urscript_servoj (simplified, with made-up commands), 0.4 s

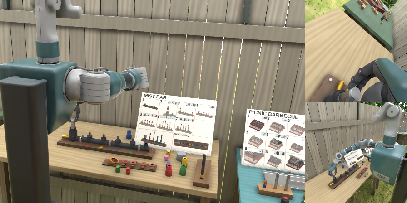R joints 85 12 -105 78 110 -39 -37, 524 162 140, 2 2 -100, -1 100 2, 15, tips 16 29 124, 25 57 125, 7 60 125, -10 43 56, -22 41 51. Torso joints 818. Base. Camera -869 -568 745, 93 20 -30, 22 -97 5
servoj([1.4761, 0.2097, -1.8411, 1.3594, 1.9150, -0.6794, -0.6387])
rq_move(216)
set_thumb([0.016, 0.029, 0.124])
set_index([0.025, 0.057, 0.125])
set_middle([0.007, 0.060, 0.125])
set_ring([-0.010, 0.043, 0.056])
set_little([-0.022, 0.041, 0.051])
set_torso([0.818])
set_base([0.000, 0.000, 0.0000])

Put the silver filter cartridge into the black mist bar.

servoj([1.4541, 0.2004, -1.8581, 1.3384, 1.9200, -0.6581, -0.6612])
rq_move(254)
set_thumb([0.018, 0.042, 0.121])
set_index([0.023, 0.049, 0.123])
set_middle([0.006, 0.053, 0.122])
set_ring([-0.011, 0.042, 0.056])
set_little([-0.021, 0.041, 0.051])
set_torso([0.819])
